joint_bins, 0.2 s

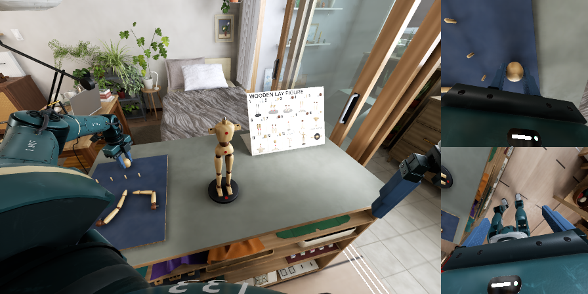R joints 94 37 -60 121 -69 116 -90, 326 -133 363, 0 0 -100, 0 -100 0, 110. L joints 76 72 -114 40 -62 63 68, 363 700 34, 0 1 -100, 96 28 0, 33. Torso joints 490. Base. Head 31 38. Camera 103 45 570, 67 41 -62, 52 -86 0

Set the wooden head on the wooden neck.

128 128 128 128 128 128 128 255 137 133 127 136 120 132 133 0 128 128 128 128 128 128
